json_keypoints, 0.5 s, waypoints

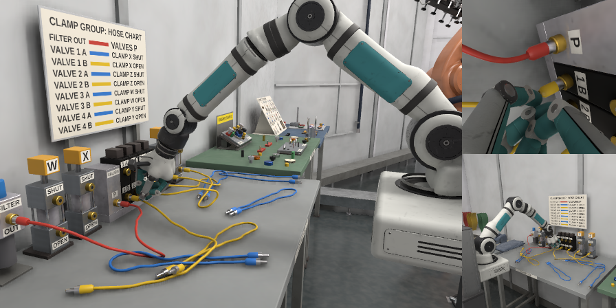R 779 47 58, 48 6 -87, 39 -91 15, 19, tips 0 -8 141, -20 7 93, 17 23 146, -9 13 147, 12 4 124. Base. Camera 159 806 393, 40 -89 -22, -91 -42 1
{"arm": {"points": [720.7, 39.1, 162.8, 771.2, 64.2, 55.1, 786.3, 29.1, 61.0], "thumb": [0.0, -7.5, 140.8], "index": [-20.0, 6.9, 93.0], "middle": [16.6, 23.2, 146.3], "ring": [-9.5, 12.8, 147.0], "little": [12.3, 4.0, 124.3]}, "base": [0.0, 0.0, 0.000]}

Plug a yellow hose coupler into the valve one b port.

{"arm": {"points": [719.3, 40.0, 160.3, 768.8, 66.9, 52.2, 785.5, 28.3, 58.6], "thumb": [0.0, -12.7, 143.5], "index": [-20.0, 6.7, 93.9], "middle": [16.6, 23.4, 146.3], "ring": [-9.6, 12.7, 147.0], "little": [12.7, 3.6, 124.0]}, "base": [-0.1, 0.2, 0.000]}
